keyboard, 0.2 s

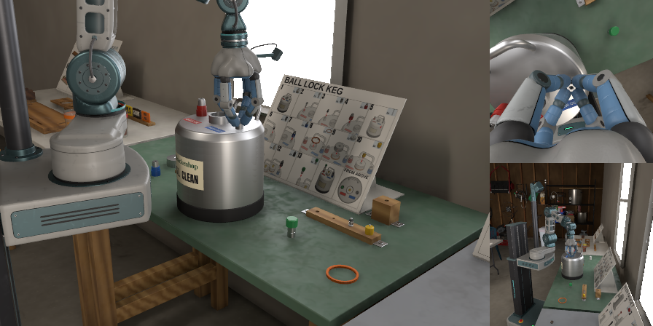R -12 313 1169, 5 100 -2, -49 1 -87, 9, tips 0 -15 158, 15 0 157, 0 13 158, -14 0 157. Base. Camera 554, 0 34 94, 100 -1 0

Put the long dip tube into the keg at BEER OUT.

> z8 thumb 0 -5 0 index 5 0 1 middle 0 6 0 ring -5 0 0
